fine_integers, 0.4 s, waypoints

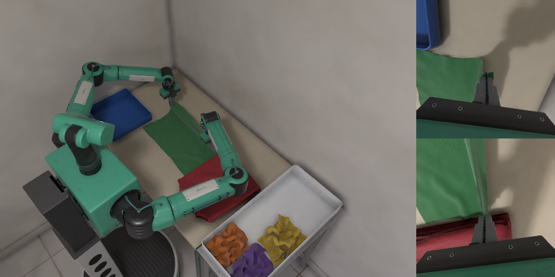R 651 -38 107, 7 -1 -100, 99 -13 7, 2. L 702 347 106, 7 -1 -100, 99 -13 7, 3. Base. Camera -114 -799 1543, 43 44 -79, 72 -69 0
65128,-3850,10678,23168,20412,773,234,70150,34703,10603,23186,20397,775,267,0,0,0

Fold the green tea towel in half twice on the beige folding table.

61105,-3340,12330,22846,20109,1403,0,66353,35308,12389,22746,20190,1429,554,9,-6,-4
